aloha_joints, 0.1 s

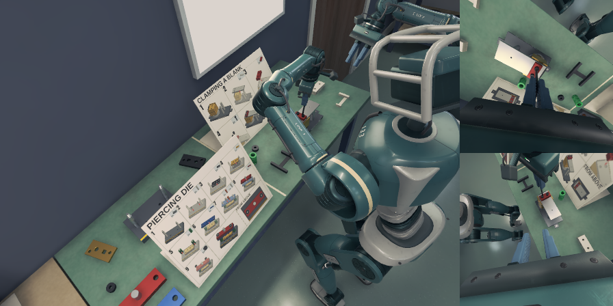R joints 121 69 -102 100 -47 86 124, 419 -259 1108, -1 57 -82, 100 1 0, 26. L joints 113 0 -106 78 -68 81 105, 458 -60 999, 6 3 -100, -53 85 0, 5. Torso joints 358. Base. Camera -170 618 1814, 57 -28 -77, -56 -82 -12
[1.966, 0.005, -1.846, 1.361, -1.189, 1.420, 1.832, 0.05, 2.119, 1.199, -1.783, 1.738, -0.816, 1.503, 2.167, 0.23, 0.358, 0.000, 0.000, 0.000]

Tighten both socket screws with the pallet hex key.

[1.964, 0.005, -1.847, 1.362, -1.190, 1.418, 1.833, 0.00, 2.119, 1.199, -1.783, 1.738, -0.816, 1.503, 2.167, 0.23, 0.358, 0.000, 0.000, 0.000]
